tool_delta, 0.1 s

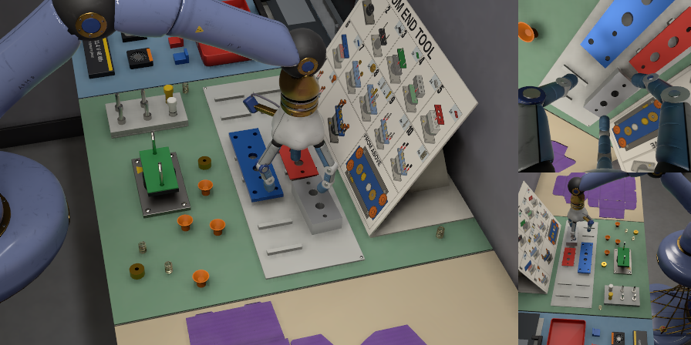R 60 1013 1065, -1 100 0, 88 1 48, 84, tips 0 -50 147, 44 25 147, -43 25 147. Base. Camera 1092, 0 69 73, 100 0 0

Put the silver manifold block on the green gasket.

R485522505499500516499t500500500i500500500m500500500 B500500500
